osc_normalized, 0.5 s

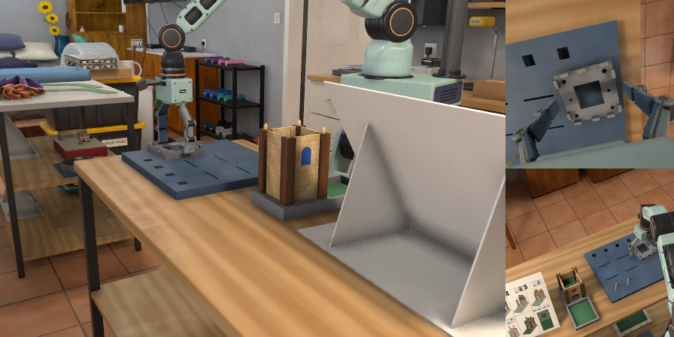R 507 -346 857, 0 0 -100, -21 -98 0, 134. Base. Camera 1335 655 1183, -72 -63 -29, -66 75 1

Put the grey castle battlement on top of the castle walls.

[0.005, 0.000, -0.007, 0.000, 0.000, 0.000, -0.36, 0.000, 0.000, 0.000]
